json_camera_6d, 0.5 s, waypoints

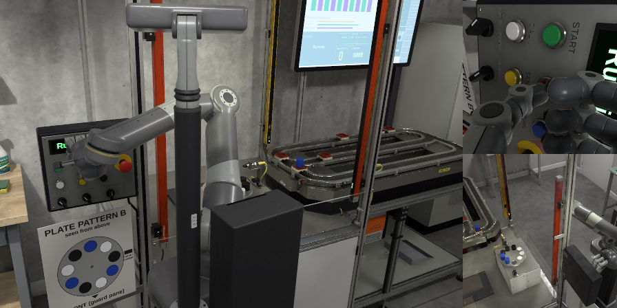R -445 36 1308, -48 19 85, -25 -96 8, 0, tips 0 -1 176, 30 14 133, 0 15 132, -30 14 133. Base. Camera 1833, 3 -93 -36
{"arm": {"position": [-0.445, 0.036, 1.308], "rotation": [-0.839, 0.177, -0.514, -0.251, -0.965, 0.078], "gripper": 0.000, "thumb": [0.000, -0.001, 0.176], "index": [0.030, 0.014, 0.133], "middle": [0.000, 0.015, 0.132], "ring": [-0.030, 0.014, 0.133]}, "base": [0.000, 0.000, 0.000]}

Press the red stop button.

{"arm": {"position": [-0.448, 0.036, 1.312], "rotation": [-0.838, 0.177, -0.517, -0.249, -0.966, 0.073], "gripper": 0.000, "thumb": [0.000, 0.005, 0.173], "index": [0.030, 0.015, 0.133], "middle": [0.000, 0.016, 0.133], "ring": [-0.030, 0.015, 0.133]}, "base": [0.000, 0.000, 0.000]}
